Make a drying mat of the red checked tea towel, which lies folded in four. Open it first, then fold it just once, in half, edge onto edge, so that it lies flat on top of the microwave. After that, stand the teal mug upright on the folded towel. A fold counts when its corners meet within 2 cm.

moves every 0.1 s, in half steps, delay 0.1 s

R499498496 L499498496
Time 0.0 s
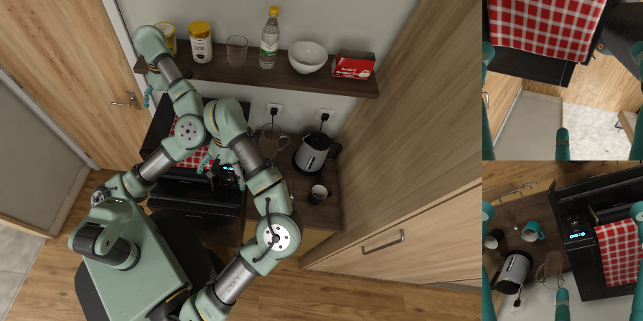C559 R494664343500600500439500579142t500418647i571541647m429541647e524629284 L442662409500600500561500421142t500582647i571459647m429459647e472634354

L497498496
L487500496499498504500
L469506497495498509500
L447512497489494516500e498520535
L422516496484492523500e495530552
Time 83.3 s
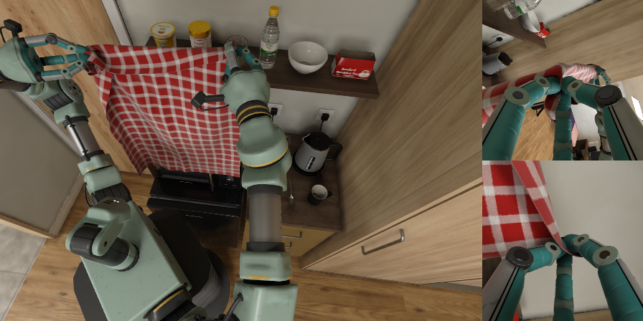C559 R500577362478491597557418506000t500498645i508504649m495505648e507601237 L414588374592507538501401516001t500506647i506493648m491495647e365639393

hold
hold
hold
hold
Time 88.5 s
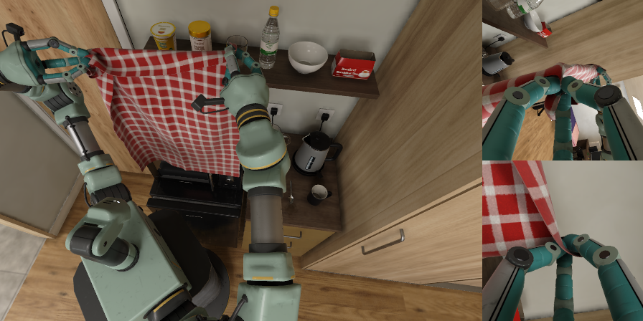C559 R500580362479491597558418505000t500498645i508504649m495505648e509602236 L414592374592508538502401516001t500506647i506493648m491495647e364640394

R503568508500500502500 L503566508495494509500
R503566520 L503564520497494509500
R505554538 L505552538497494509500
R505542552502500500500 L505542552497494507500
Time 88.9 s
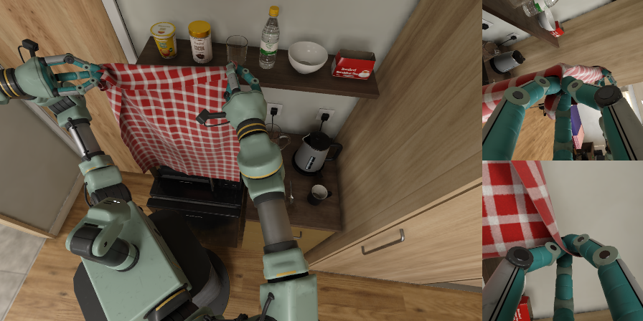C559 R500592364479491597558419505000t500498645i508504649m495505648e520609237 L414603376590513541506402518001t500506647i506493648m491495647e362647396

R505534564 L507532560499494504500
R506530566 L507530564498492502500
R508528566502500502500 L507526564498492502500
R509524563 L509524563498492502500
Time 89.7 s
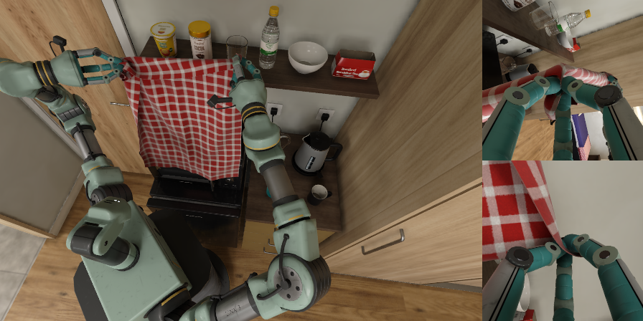C559 R503603388479489597558419504000t500498646i508504649m495505648e530620260 L418614399586518547509403521001t500506647i506493648m491495647e357665400

R508510570 L507510572502492500500
R508510570504500499500 L508510570
R508512570504500499500 L508510568502492500500
R510514567506500501500 L510512567500492500500
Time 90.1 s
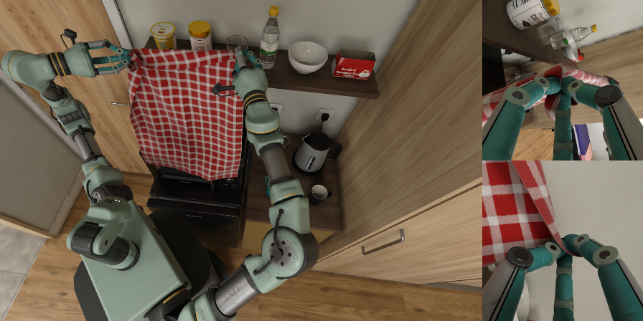C559 R505605403479487597558419502000t500498646i508504649m495505648e527626276 L419617414584518551508403521001t500506647i506493648m491495647e354671399

R510516567507500503500 L510516567500488500500
R510518567509500503500 L510518567500488500500
R510520567509500503500 L510518565502486500500
R508522566508500501500 L507520564502486498500
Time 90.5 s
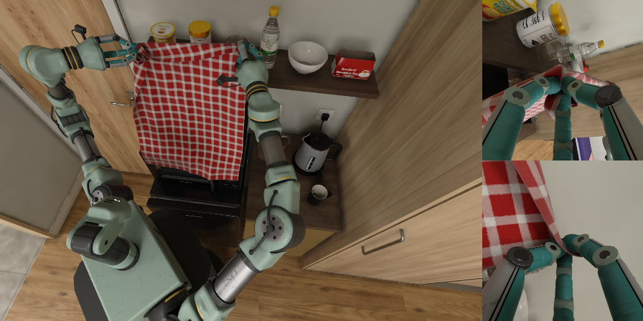C559 R507608414479484596559420500000t500498646i508504649m495505648e525631286 L421620425581518556507403521001t500506647i506493648m491495647e352674398

R507530560508502501500 L507528560502486498500
R505540550506502501500 L505538552502488498500
R504554532 L504552532502490498500
R505564515502500502500 L502564514504494497500
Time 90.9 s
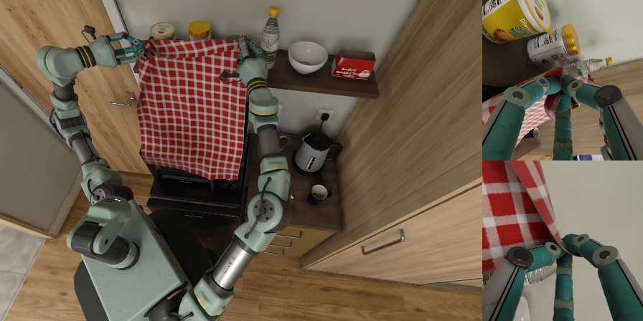C559 R508614425479480596560420496000t500498646i508504649m495505648e522641298 L422625436577517562504402521001t500506647i506493648m491495647e348678396

R502572502 L502570500505496495500
R501570496 L501570496505496495500
R499560494502500500500 L499558496
R499544496 L500544498502498498500
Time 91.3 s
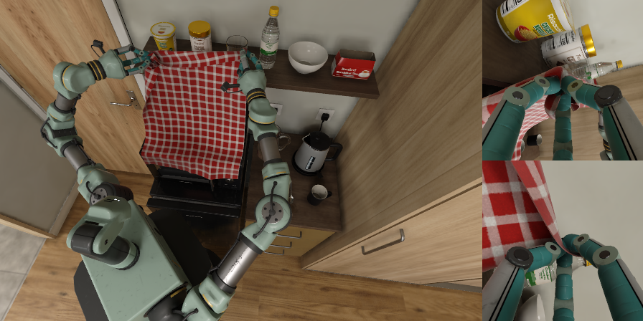C559 R509626426479480596560420496000t500498646i508504649m495505648e526653301 L423638438575513565501402519001t500506647i506493648m491495647e338684388

R499524496 L498524498
hold
hold
hold
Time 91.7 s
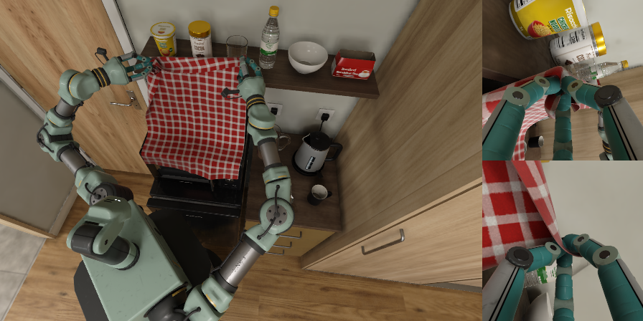C559 R509631427479479596560420495000t500498646i508504649m495505648e529659301 L422643438575513565500402519001t500506647i506493648m491495647e334687384

hold
hold
L501496496
L501494496
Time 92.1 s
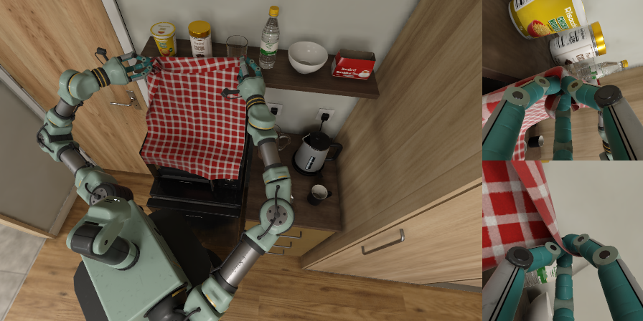C559 R509631426479479596560420495000t500498646i508504649m495505648e529659301 L422642438575513565500402519001t500506647i506493648m491495647e334687384

R497498496
hold
hold
hold
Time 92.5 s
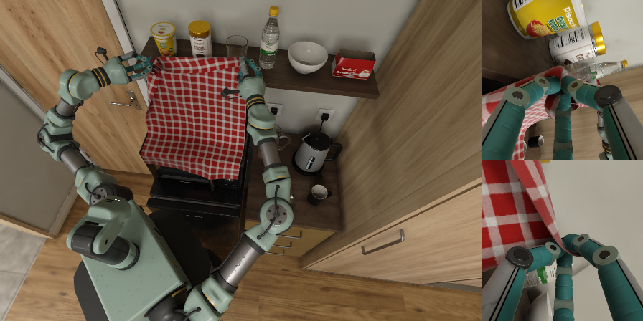C559 R509631427479479596560420496000t500498646i508504649m495505648e529659301 L423642438575513565500402519001t500506647i506493648m491495647e334687384

hold
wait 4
R499498494 L499498496
R499510496 L499510496
R499524496 L500524498
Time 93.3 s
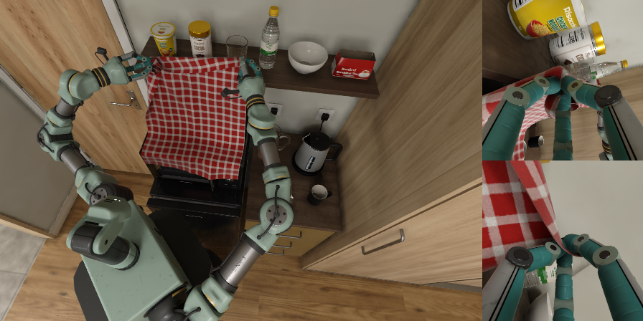C559 R508631427479479596560420496000t500498646i508504649m495505648e529659301 L423642438575513565500402519001t500506647i506493648m491495647e334687384

R500540498 L500540498
R500550498 L498550500
R498556498 L498556500502498498500
R498560498 L498560500
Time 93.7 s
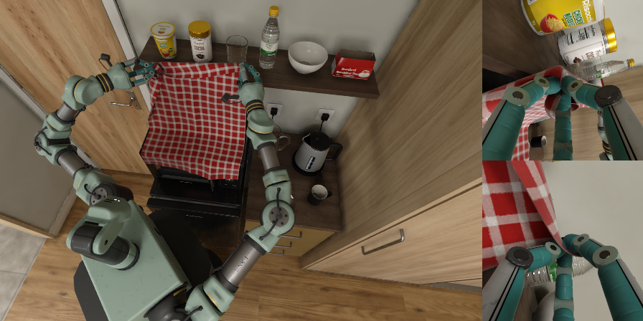C559 R509638427479479596560420496000t500498646i508504649m495505648e530665302 L423650439575513565500402519001t500506647i506493648m491495647e332689381

R498560498500500500500 L498560500500500500500
R500560498498500500500 L498560500
R499560496496500499500 L498560498498502502500e488524478
R499560496494500499500 L500560498498500502500
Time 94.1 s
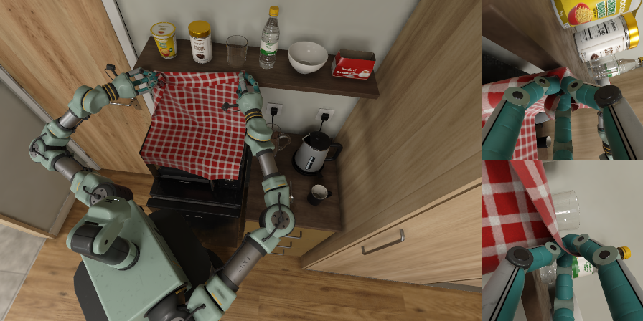C559 R509651428479480596560420496000t500498646i508504649m495505648e532677303 L422662440575513565500402519001t500506647i506493648m491495647e327694374

R497560496494500499500 L499558496498500502500
R497558496494500499500 L500560498497502505500
R499560496494500499500 L498558498
R499558494493500497500 L497560496497502505500
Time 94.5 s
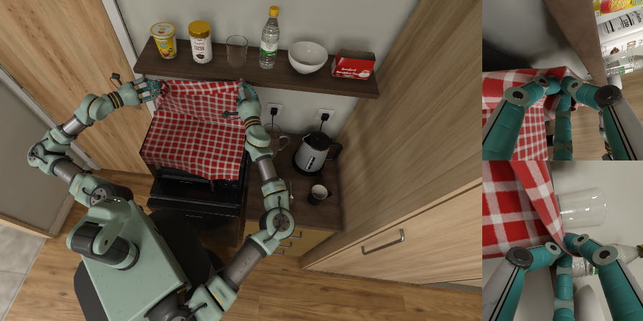C559 R508660428479484596559420499000t500498646i508504649m495505648e533682302 L422671440575515565502402520001t500506647i506493648m491495647e325696371

R500560488493500497500 L499558492497502505500
R499556482491500497500 L497556484495504509500
R497552470492500499500 L495548474493510516500
R493544459492498499500 L493542463492514522500
